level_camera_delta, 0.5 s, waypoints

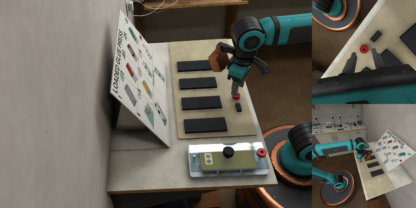R 249 778 800, 0 100 0, -57 0 -82, 42. Camera 832, -4 73 69, 100 5 0

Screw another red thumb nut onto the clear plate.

R500514499500509500495
